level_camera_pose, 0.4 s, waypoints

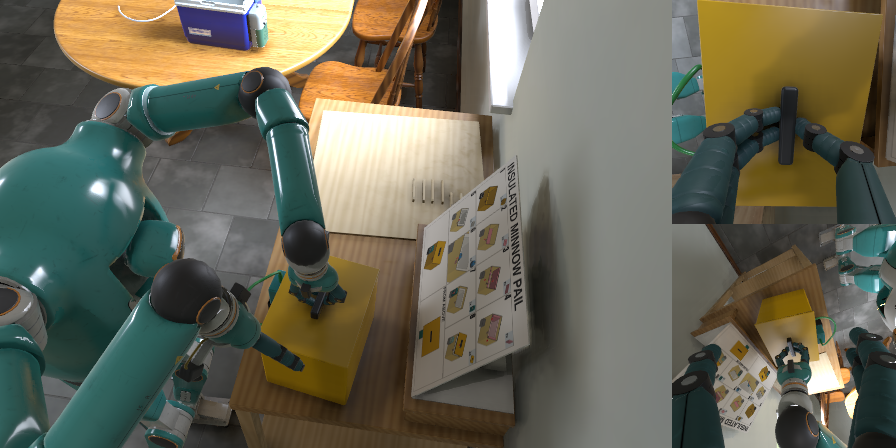R -117 719 381, 16 95 27, -87 0 50, 126, tips 0 -75 146, 12 74 147, -12 74 147. L -29 919 578, 7 98 20, 95 0 -31, 10, tips 0 17 145, 12 -10 146, -12 -10 146. Base. Camera 1942, 0 77 64, 100 0 0
R471680345516595527413500550126t500500500i500500500m500500500 L493730395507598520595500469010t500500500i500500500m500500500 B500500500

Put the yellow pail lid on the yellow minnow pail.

L492731395507598520595500469000t500480492i500515493m500515493
